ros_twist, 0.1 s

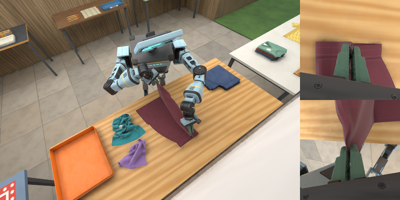R 375 8 1057, -22 43 -88, 43 -76 -48, 4. L 759 201 925, 46 14 -88, 30 -95 0, 6. Base. Camera 1105 -50 1874, -57 -1 -82, 9 99 -8

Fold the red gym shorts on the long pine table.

right_twist: {linear: {x: 0.000, y: 0.003, z: -0.002}, angular: {x: 0.00, y: 0.00, z: 0.00}}
right_gripper: {position: 0.000}
left_twist: {linear: {x: 0.000, y: 0.000, z: 0.000}, angular: {x: 0.00, y: 0.00, z: 0.00}}
left_gripper: {position: 0.007}
cmd_vel: {linear: {x: 0.000, y: 0.000}, angular: {z: 0.00}}
